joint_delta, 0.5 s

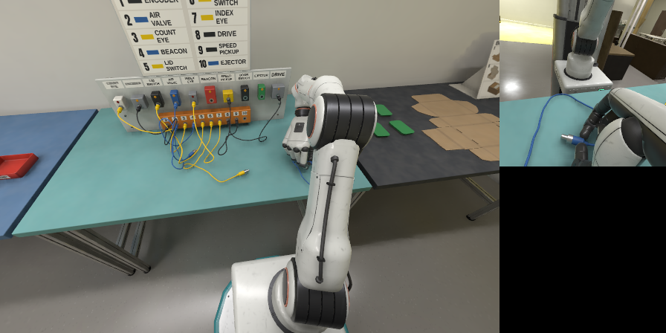R joints 15 33 80 -56 140 157, 484 -163 848, -23 -29 -93, -78 62 0, 0, tips 24 50 154, 26 79 157, 9 64 89, -15 61 79, -31 59 72. Torso joints 343. Base. Head -8 49. Camera 19 145 1407, 65 -9 -75, -14 -99 0

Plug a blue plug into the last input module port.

R491485505477516472499t501510496i502490495m500500500r500501500l501500500 B500500500 E501500
